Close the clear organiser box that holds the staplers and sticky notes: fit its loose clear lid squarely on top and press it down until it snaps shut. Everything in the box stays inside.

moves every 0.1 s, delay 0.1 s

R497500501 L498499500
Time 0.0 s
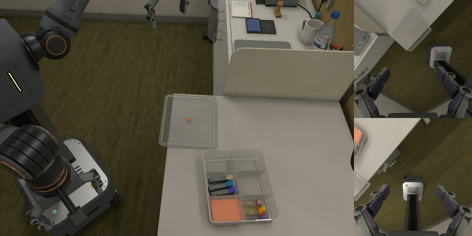C552 R442646304500600500424500435106e372612339 L490620437500600500424500435106e432597484

R497500501 L499501500
L501509500502501500500
L504523500505503501500
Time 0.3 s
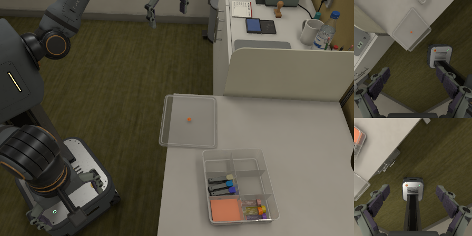C552 R442646304500600500424500435106e372612339 L490620437500600500424500435106e433597484

L507541498509506501500
L509558496511509502500
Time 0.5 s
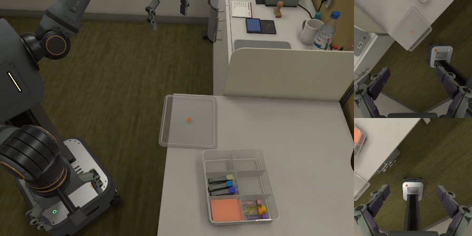C552 R442646304500600500424500435106e372612339 L491623437500600502424501436106e434599484

L509572492513513501500
L506582487514516499500
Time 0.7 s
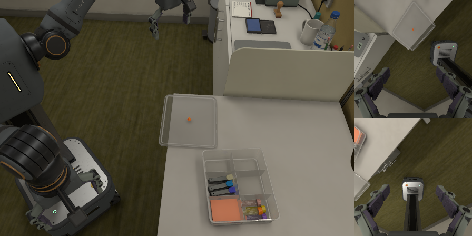C552 R442646304500600500424500435106e372612339 L493632436499600508421504439106e438603484

L502588481513520496500
L495589473511522494500
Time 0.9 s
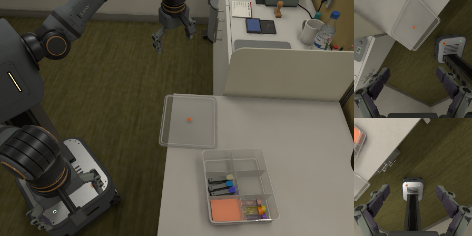C552 R442647304500600500424500435106e372612339 L494646434499599516416508447106e443611485

L489584465507524491500
L482576458503524489500e518569493
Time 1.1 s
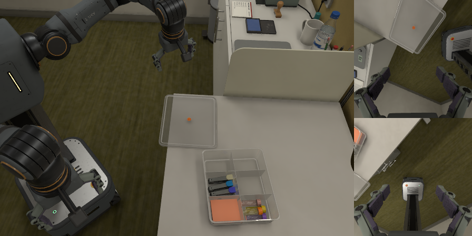C552 R442646304500600500424500435106e372612339 L495662430505597523410514459106e449623484

L476565454497524488500e513574490
Re500501500 L472552451493522488500e507573489
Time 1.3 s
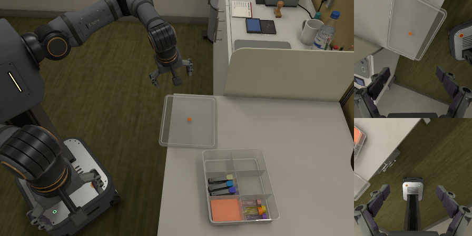C552 R442646304500600500424500435106e372612339 L492676424514596526406521473106e452633483

L470539453490519488500e501565487
L471526457489515489500e498555489
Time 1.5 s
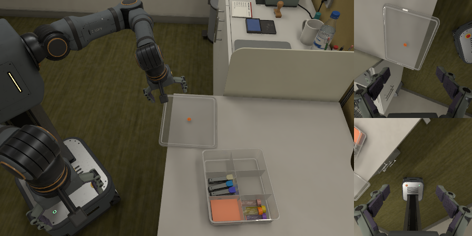C552 R442647304500600500424500435106e372613339 L488686415524595520405527485106e454646481

L474517465489511491500e496544489
L480509474491508494500
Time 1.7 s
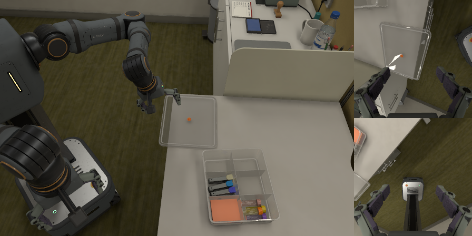C552 R442646304500600500424500435106e372612339 L483691408532594512406533493106e454656479

L487504484494505496500
L493501492
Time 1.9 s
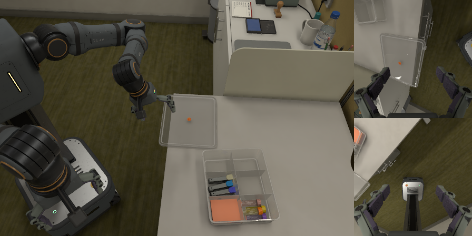C552 R442646304500600500424500435106e372612339 L479694402537593504407537496106e453663478

hold
hold
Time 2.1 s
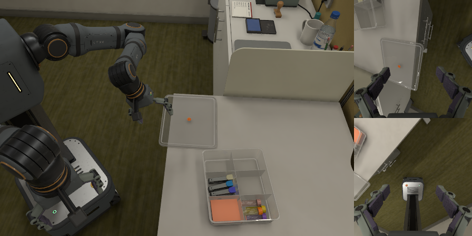C552 R442646304500600500424500435106e372612339 L478694401538592501408538497106e453665477

hold
hold
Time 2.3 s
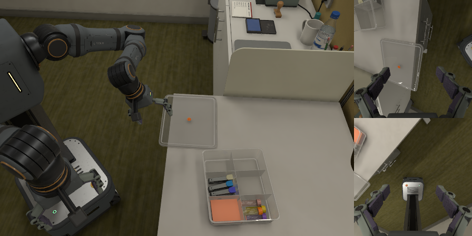C552 R442646304500600500424500435106e372612339 L478694400538592501408538497106e452667477

hold
L499498502
L498497502
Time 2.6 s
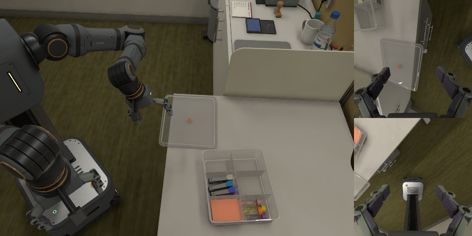C552 R442646304500600500424500435106e372612339 L478694400538592501408538497106e452667477

hold
L497498502
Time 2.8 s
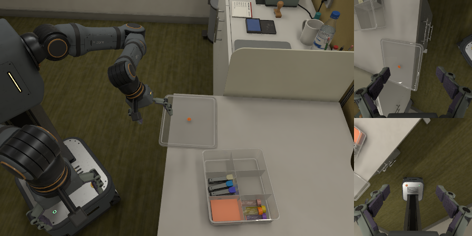C552 R442646304500600500424500435106e372612339 L478694400538592501408538497106e453665477

hold
hold
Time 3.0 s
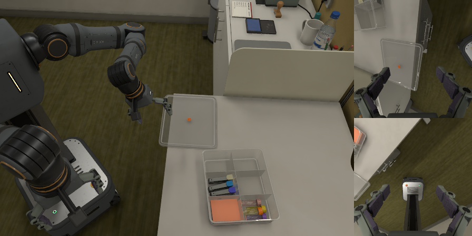C552 R442646304500600500424500435106e372612339 L478694401538592501408538497106e453665477

hold
L502499501500500498491
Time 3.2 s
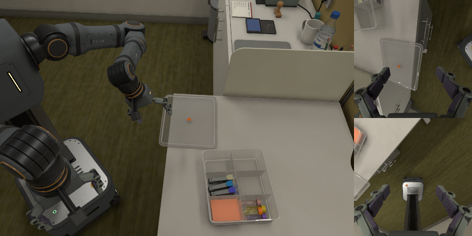C552 R442646304500600500424500435106e372612339 L477694401538592501408538497106e453663478

L505500502501501495477
L511501503502502492500
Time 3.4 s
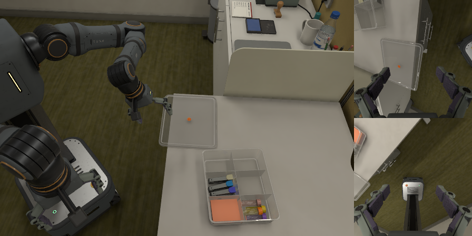C552 R442646304500600500424500435106e372612339 L478694401539592501408539497106e453663478

L514501504503502489466
L518502505504502485500
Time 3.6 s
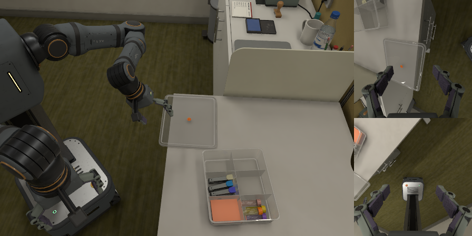C552 R442646304500600500424500435106e372612339 L480694401543590502410543499088e453663478

L520502506505501482477
L521503507504501480500
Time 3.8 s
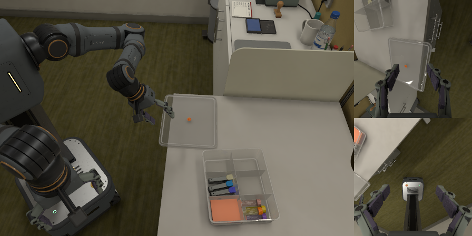C552 R442646304500600500424500435106e372612339 L483695402551586503414551501068e452666478

L519503507503500480483
L517504507502499480500
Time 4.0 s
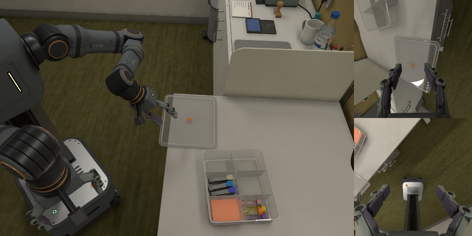C552 R442647304500600500424500435106e372612339 L487696403560580505420560502056e450672477

L514505505500498480492
L510507506498497480500
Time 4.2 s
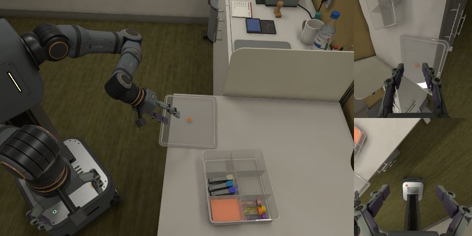C552 R442646304500600500424500435106e372612339 L490696403569572506428569503046e448674479

L506507506497497479500
L502506507496497480500
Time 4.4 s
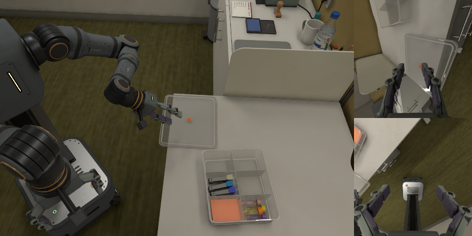C552 R442647304500600500424500435106e372612339 L492698404577564507436577500045e444680478

L499505508495497480500
L495504511495497480500
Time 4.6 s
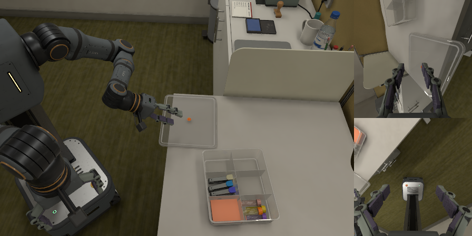C552 R442646304500600500424500435106e372612339 L493699405583555507445584497045e438686479

L492504513495497480500
L487502515496498480500
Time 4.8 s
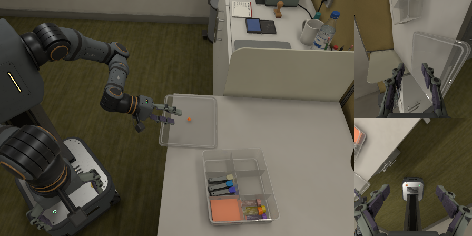C552 R442646304500600500424500435106e372612339 L492700407589545507455589494045e431691481

L484500517497498480500
L480499518498499479500
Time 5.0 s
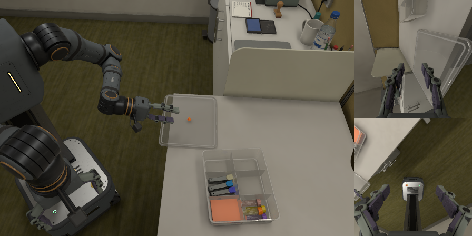C552 R442646304500600500424500435106e372612339 L490701409593535507466593491045e422695483

L478498519499500479500
L474498519501502480500
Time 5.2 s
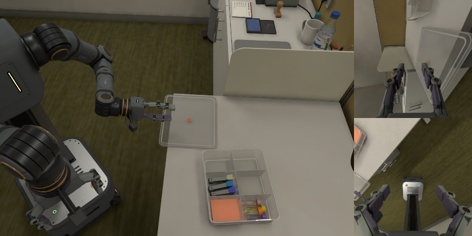C552 R442647304500600500424500435106e372612339 L487701412597524507477597490045e412698485

L471499518504504481500
L468502515506505484500
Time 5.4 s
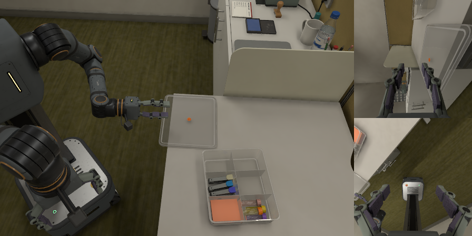C552 R442647304500600500424500435106e372612339 L483700415599512506488599490045e400699487

L468506511507507486500
L469512508508508490500
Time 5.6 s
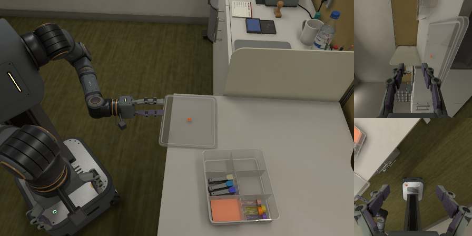C552 R442647304499600500424500435106e372613339 L478701418600503503497600495045e388698489

L472518505508509493500
L476525504506508497500
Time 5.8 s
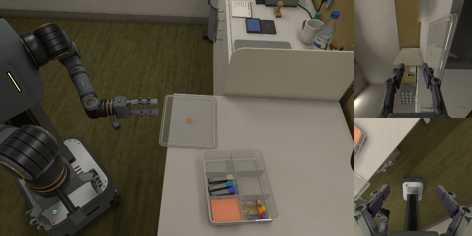C552 R441647304500600500424500435106e372613339 L473703419600497499503600499045e378695490

L482529503504507500500
R498499500 L488532503501505502500
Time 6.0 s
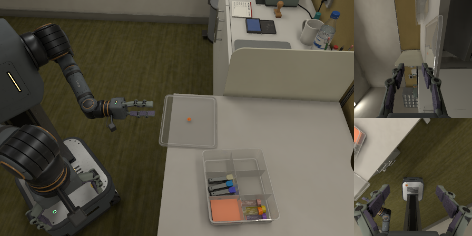C552 R442647304500600500424500435106e372613339 L469707420600495494505600503045e370692490

L493533504500503503500
L498530505498501503500
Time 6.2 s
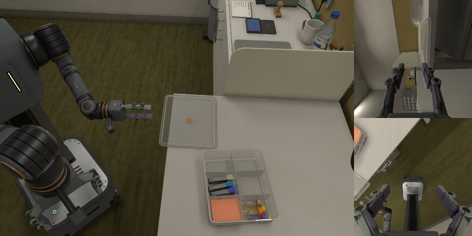C552 R442647304500600500424500435106e372613339 L467713420600497491504600504045e367691490

L502526506497499503500
L503519505
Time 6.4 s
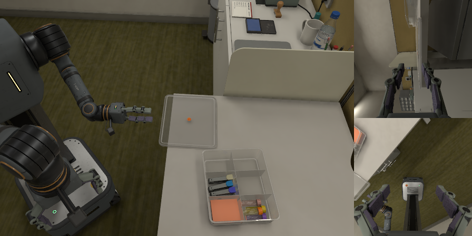C552 R442646304500600500424500435106e372613339 L467718421600498491502600503045e366691490

L503514504498499502500
L501507503
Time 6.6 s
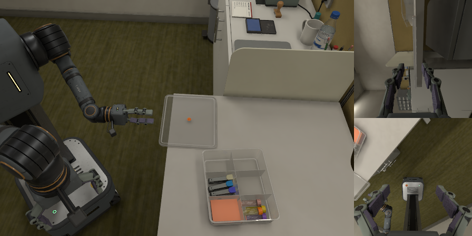C552 R442647304500600500424500435106e372613339 L468721422600499491501600501045e368692490

L500503502499499501500
hold
